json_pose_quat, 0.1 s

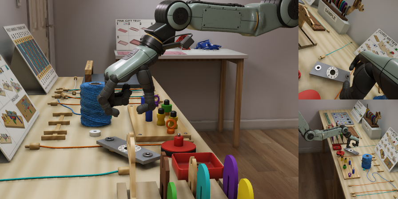R 632 337 84, -1 0 -100, 89 46 0, 25, tips 22 26 128, 22 87 130, 8 53 89, -13 48 80. Camera 514 1228 318, 7 -97 -21, -100 -8 1
{"arm": {"position": [0.632, 0.337, 0.084], "rotation": [0.004, -0.520, -0.854, -0.001], "gripper": 0.025, "thumb": [0.022, 0.026, 0.128], "index": [0.022, 0.087, 0.130], "middle": [0.008, 0.053, 0.089], "ring": [-0.013, 0.048, 0.080]}}

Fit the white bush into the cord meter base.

{"arm": {"position": [0.656, 0.312, 0.080], "rotation": [-0.002, -0.546, -0.838, 0.002], "gripper": 0.026, "thumb": [0.023, 0.026, 0.128], "middle": [0.008, 0.052, 0.089]}}
